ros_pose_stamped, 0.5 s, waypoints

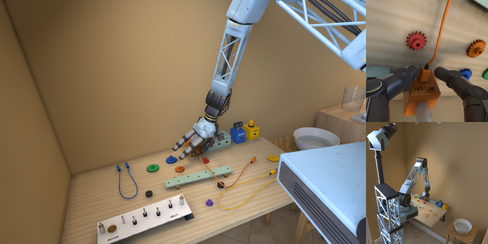R 634 340 49, 10 32 -94, -42 87 25, 24, tips 0 -25 176, 30 119 161, 0 22 178, -30 119 161. Camera -198 491 610, 90 -9 -43, -14 -99 -7
pose: {position: {x: 0.6342, y: 0.3399, z: 0.0488}, orientation: {x: -0.206, y: 0.964, z: 0.147, w: 0.085}}
gripper: {position: 0.0240}
thumb: {thumb_x: 0.0000, thumb_y: -0.0250, thumb_z: 0.1756}
index: {index_x: 0.0303, index_y: 0.1194, index_z: 0.1614}
middle: {middle_x: 0.0000, middle_y: 0.0223, middle_z: 0.1778}
ring: {ring_x: -0.0303, ring_y: 0.1194, ring_z: 0.1614}

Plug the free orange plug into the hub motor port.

pose: {position: {x: 0.6078, y: 0.3090, z: 0.0995}, orientation: {x: -0.132, y: 0.981, z: 0.116, w: 0.082}}
gripper: {position: 0.0234}
thumb: {thumb_x: 0.0000, thumb_y: -0.0244, thumb_z: 0.1756}
index: {index_x: 0.0303, index_y: 0.1238, index_z: 0.1576}
middle: {middle_x: 0.0000, middle_y: 0.0220, middle_z: 0.1779}
ring: {ring_x: -0.0303, ring_y: 0.1238, ring_z: 0.1576}
